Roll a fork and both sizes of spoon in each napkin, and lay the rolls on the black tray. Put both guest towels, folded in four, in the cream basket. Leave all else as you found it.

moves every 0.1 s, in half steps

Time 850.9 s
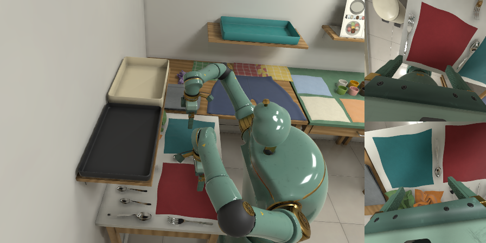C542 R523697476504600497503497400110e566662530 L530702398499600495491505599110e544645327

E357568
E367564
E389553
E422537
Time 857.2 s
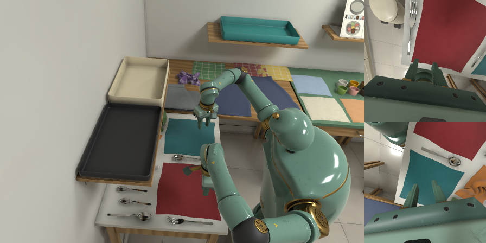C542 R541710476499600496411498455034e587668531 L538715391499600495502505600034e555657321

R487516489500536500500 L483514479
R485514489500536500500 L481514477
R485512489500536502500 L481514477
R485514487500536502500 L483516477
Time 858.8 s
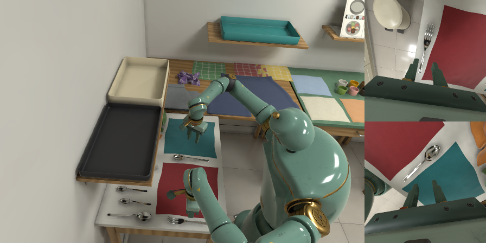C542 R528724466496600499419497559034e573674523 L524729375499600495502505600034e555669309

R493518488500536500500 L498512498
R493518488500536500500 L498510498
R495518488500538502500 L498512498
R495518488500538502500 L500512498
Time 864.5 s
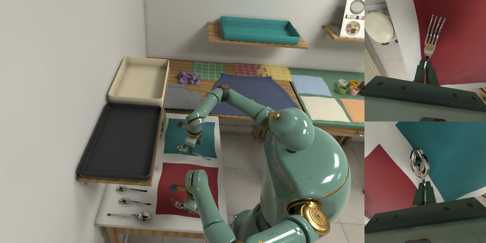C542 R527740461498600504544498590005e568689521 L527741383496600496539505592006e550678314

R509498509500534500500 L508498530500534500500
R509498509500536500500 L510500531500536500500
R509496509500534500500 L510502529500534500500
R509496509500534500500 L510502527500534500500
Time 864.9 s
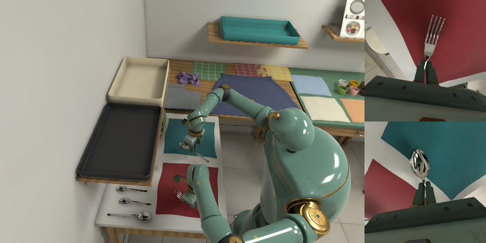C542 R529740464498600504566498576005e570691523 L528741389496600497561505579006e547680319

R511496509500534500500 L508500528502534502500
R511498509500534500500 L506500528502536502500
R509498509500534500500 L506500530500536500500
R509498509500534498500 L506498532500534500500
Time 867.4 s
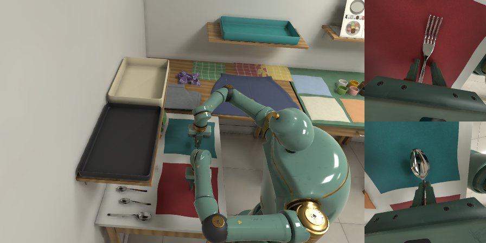C542 R536738471503600503600497493005e577695530 L533749413495600502600505498030e541694342

hold
R502498500
hold
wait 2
L500488500
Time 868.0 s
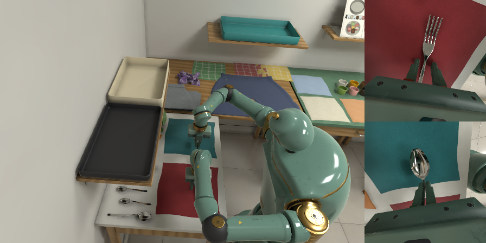C542 R536738471503600503600497493005e577695530 L533749413495600502600505499030e541694342

L498474498500496500500
R502498498 L492460495500492502500
R500498496 L485456489502486502500
R499498490 L473468484502478504500
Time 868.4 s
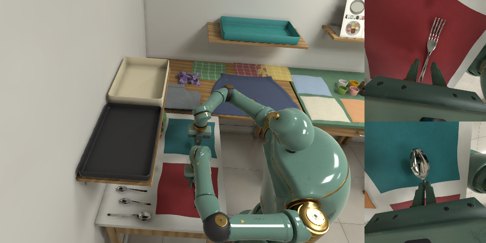C542 R536738471503600503600497493005e576695529 L530741412493600502600506506030e541688340

R501498488 L465484478504470506500
R501498486 L460494476504466508500
R501496486 L460498474504466508500e503504476
R499496486 L458498477505464510500
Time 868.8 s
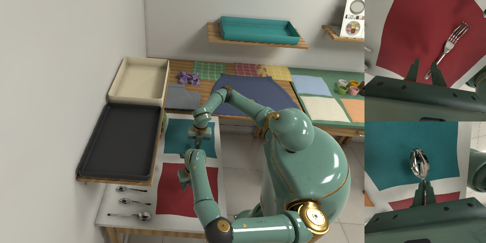C542 R536738468503600503600497493005e574695528 L522740407487599503594511531030e542687335

R499496486 L459500478507464510500
R499498486 L460498476506464508500
R501498486 L462498474504466508500
R501500486 L460496474505466510500
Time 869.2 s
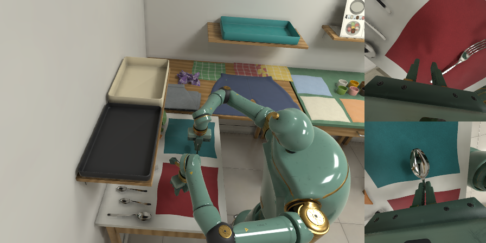C542 R535738465503600503600497493005e572695526 L513740402481598503582515555030e543687331

R501500486 L460496476505464510500
R499500486 L458496477504464508500
R499498488 L456498477504466508500
R499498488 L454500477507466510500
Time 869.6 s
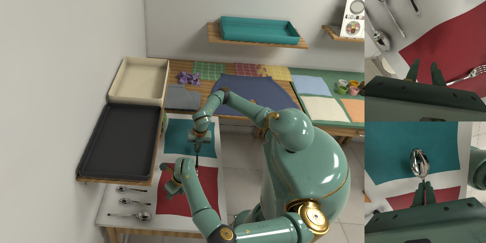C542 R535738462503600503600497493005e570696524 L504739397474597500564517575030e543686329

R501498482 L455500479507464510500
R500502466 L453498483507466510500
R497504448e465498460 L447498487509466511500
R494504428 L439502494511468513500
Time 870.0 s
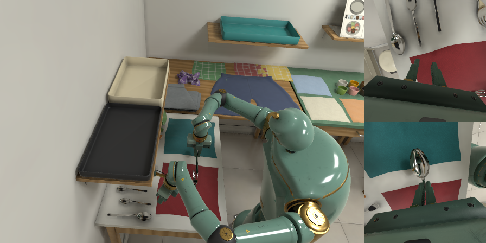C542 R534739454503600503600497493005e566696519 L493740394468595498541516590030e543686329

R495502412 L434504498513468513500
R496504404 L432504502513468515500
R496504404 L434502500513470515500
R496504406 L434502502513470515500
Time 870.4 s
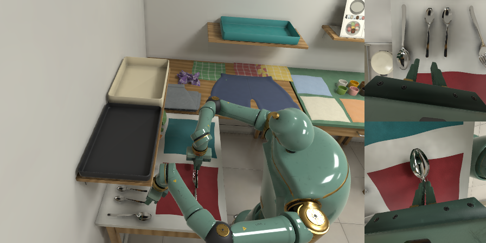C542 R533740434503600503600497493005e555697503 L479741393459591498518510598030e542689333

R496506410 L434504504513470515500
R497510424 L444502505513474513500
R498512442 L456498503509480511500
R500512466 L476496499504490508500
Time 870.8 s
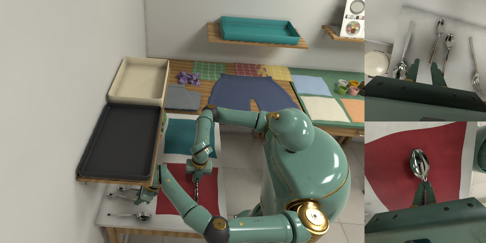C542 R533742419503600503600497493005e550698489 L467741394452588497500504600030e541692339

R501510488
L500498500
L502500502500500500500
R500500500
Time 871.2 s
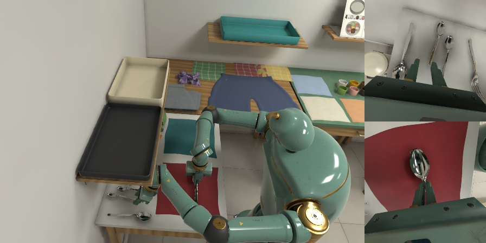C542 R533743418503600503600498493005e549699487 L467742394452588497500503600030e541692339

L502498500
L498498500500500500490
L490498505500502504500
R500500498 L477500511500506506500
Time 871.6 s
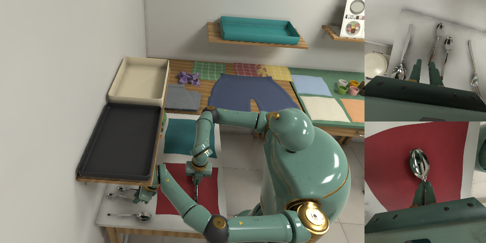C542 R532744418503600503600497493005e549699487 L466742394451587497500503600020e541692340

R498502498 L457500519501510510500
R496504500502500500500 L441498526503512512500
R496504500 L440500528503512514500
R498504498 L445504523501510514500
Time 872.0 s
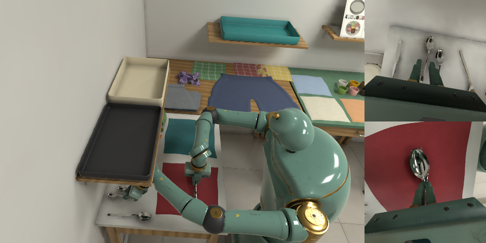C542 R531745418503600504600497493005e549699487 L454742400444583503509502600020e541696350

R500504500 L463510516501506510500
R500504500 L479516509
R502506500 L486518503
R502506500 L490518501
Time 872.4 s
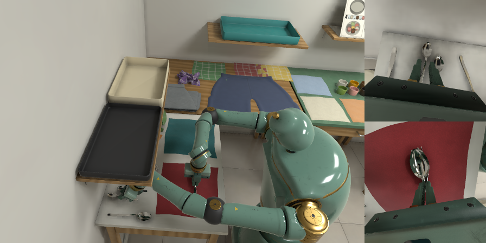C542 R531746418503600504600497493005e549700486 L449746401442581504510502599020e542698360

R502504500 L494514500
R502502500 L496508500
L498502500
hold
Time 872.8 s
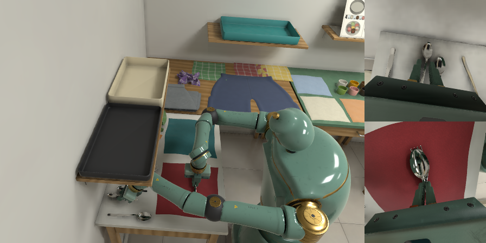C542 R531747418503600504600497493005e549701486 L448748401442581504510502599020e542700363

hold
R502500500500502500519 L502498500500500500480
hold
hold
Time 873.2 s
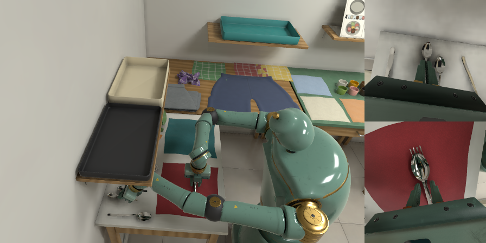C542 R532747418503600504600497492024e549701486 L448748401442581504510502599004e542700363

L500498500
hold
hold
hold
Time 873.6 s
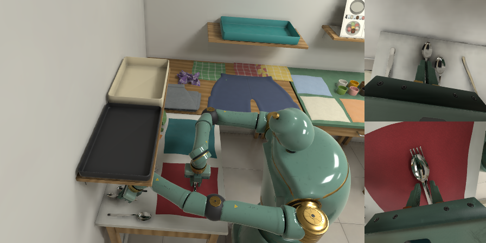C542 R532747418503600504600497492024e549701486 L448748401442581504510502599004e542700363

R502488502 L504492500
R504478502 L506484498
R502464504498498500500 L510472497500502500500
R503458512 L518466499500506500500
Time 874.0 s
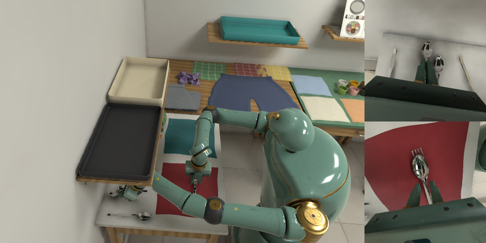C542 R532743418503600503600497493024e549699487 L449745401441581504511502599004e542698360

R508466534 L542470501500516500500e491480416
R517480553 L568478504500524500500
R522488569 L590484504500532500500
R525494577 L597486506500536498500
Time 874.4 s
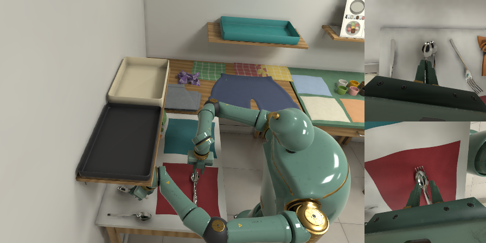C542 R535737431503600503600498493024e552696497 L464740402442580515529503596004e541695340

R525494577 L601488508500536498500
R525492573 L599490512500536498500
R522494561 L589494515500538498500e515494447
R519498545 L577496513500538498500
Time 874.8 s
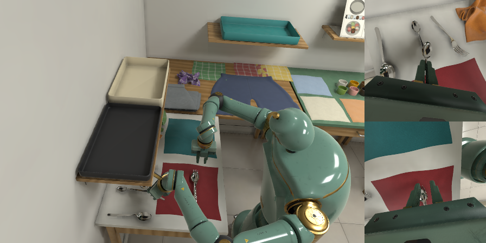C542 R539736445502600502600498493024e560695511 L483738404448580530554503584004e544694324

R516502531 L565498514500536498500
R513504523 L557500515500536498500
R511504521 L553498517500538498500
R511502521 L555498517500538500500
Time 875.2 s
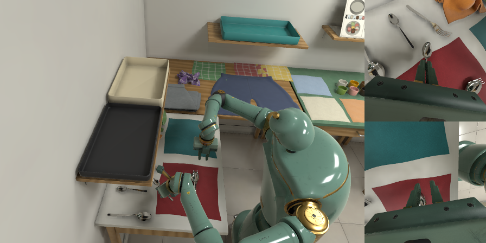C542 R542737450503600503600497493024e564696517 L495738407459581542574503567004e546695319

R511502521 L553498517500536500500
R513502519 L551498519500536498500
R513502519 L553496519500536498500
R513502519 L555496515500536500500
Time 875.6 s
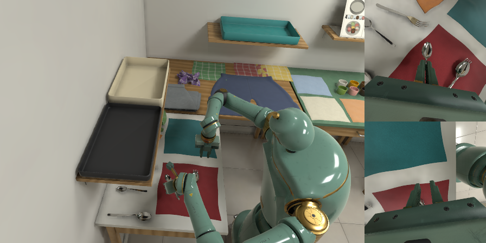C542 R544738454503600503600497493024e567696521 L506737410471581551589503545004e547697317

R513502519 L555496513500536500500
R511502519 L555498511500536500500
R511500519 L553498513500534500500
R513500519 L553498515500534500500
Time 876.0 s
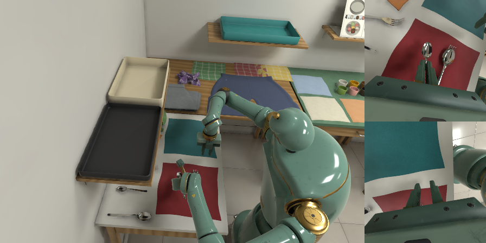C542 R546738458503600503600497493024e571696524 L516737412483581556597503524004e548699315

R513500519 L553500515500534498500
R511500517 L553502515500532498500
R507500512 L553504517500522500500
R504498506 L551506517500512500500
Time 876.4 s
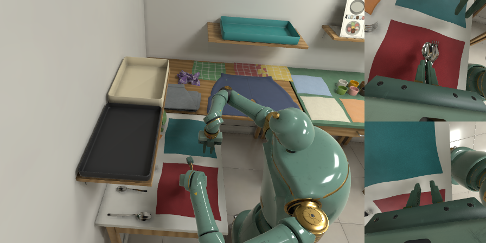C542 R548739462503600503600497493024e574696527 L526738416496581558600503502004e547701317

L541504516
L525502511
L512500505
hold
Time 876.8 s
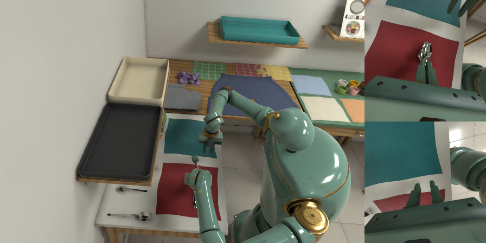C542 R549739462503600503600497493024e574696528 L532738418498581559600503500004e547701318

hold
hold
L500502500
L500508500
L500514498
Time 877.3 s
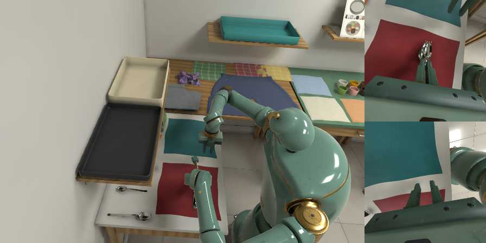C542 R549739462503600503600497493024e574696528 L532739418498581559600502500004e547702318

L500518496
L500516496
L500512496
hold
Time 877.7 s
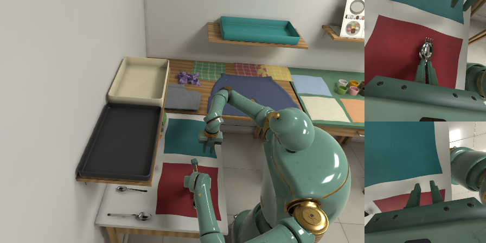C542 R549739462503600503600497493024e574696528 L532743417498581559600502500004e547704317

hold
hold
L502498500500500500518
hold
hold
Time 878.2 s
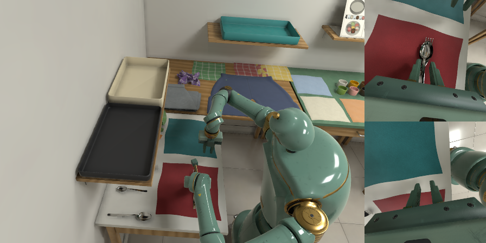C542 R549739462503600503600497493024e574696528 L532743417498581559600502500022e547704317

L500500500
hold
hold
hold
R502498498500500500512 L502488498500500500514
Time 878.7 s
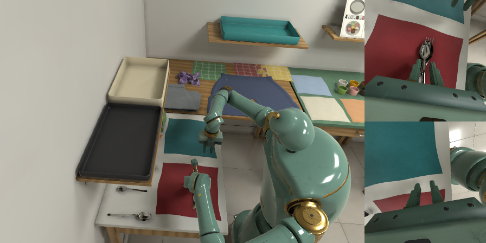C542 R549739462503600503600497493024e574696528 L532743417498581559600502500022e547704317

R502498494 L502478492
R501498486 L505466480496500500500
R501498478 L508464469492500500500
R502500464 L516476463482500501500
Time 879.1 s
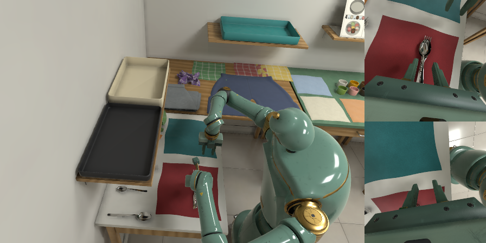C542 R549738458503600503600497493036e572696526 L533736413497583555600503501036e548699315

R503502454 L526494460472500502500
R505500450 L529502458466500502500
R507500447 L531504458464500502500
R507500447 L531506456464500502500
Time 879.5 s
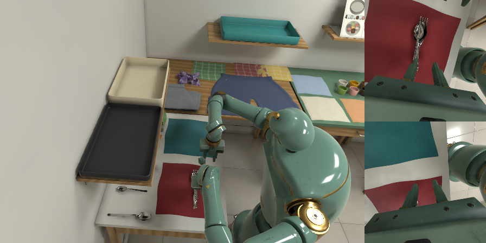C542 R550739447503600503600497493036e564697517 L539737404496594534600504500036e548689315

R505500450 L531508454462500502500
R505500450 L531508454462500500500
R507502451 L531506454464500500500
R511510457 L532512464472500502500
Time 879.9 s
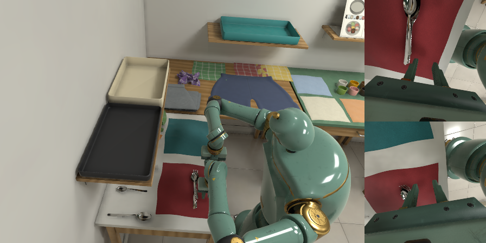C542 R551739437503600503600497493036e558698508 L545738395495599509600505499036e547679319

R512520465 L533520476478500501500
R511522479 L527524488
R507518492 L520520495
R506510498 L512512497
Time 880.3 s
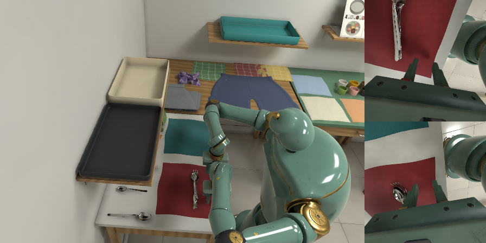C542 R552743433503600503600497493036e556702503 L550743393495600502600505499036e547678322

hold
hold
hold
R500506500 L500506500
R502512500 L500512500
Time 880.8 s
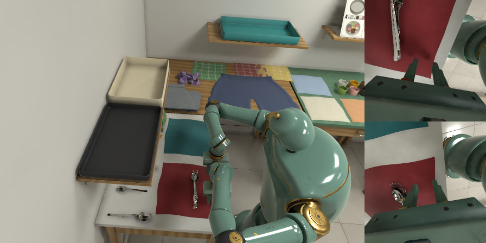C542 R553744433503600503600497493036e556702503 L551743393495600502600505499036e547679322

R504520500 L500522500
R506524500 L502528500
R504522500 L502524500
R502516500 L500516500
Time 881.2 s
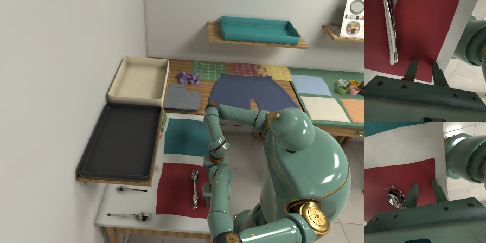C542 R553749433503600503600497493036e556705504 L551749393495600502600505499036e546682322

R500510500 L500510500
R500508500 L500506500
hold
L500504500
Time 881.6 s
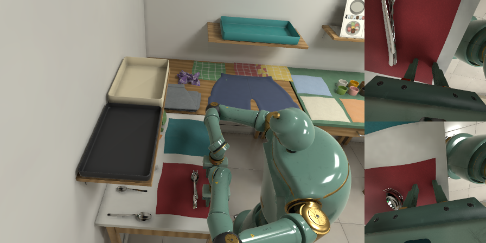C542 R553751433503600503600497493036e557706504 L550750393495600502600505499036e546683322

hold
hold
R494502500500500500490 L492504500500500500490
R490500501500500500490 L488504501500500500490
R490500501500500500490 L490504501500500500490
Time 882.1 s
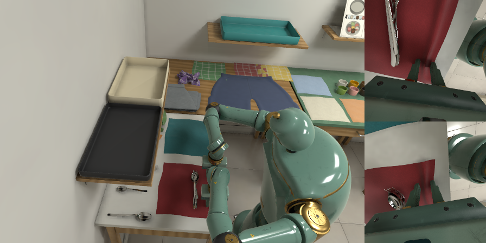C542 R552751433503600503600497493026e557706504 L549750393495600502600505499026e546683322

hold
hold
R500500500500500502503 L500504498500500502503
hold
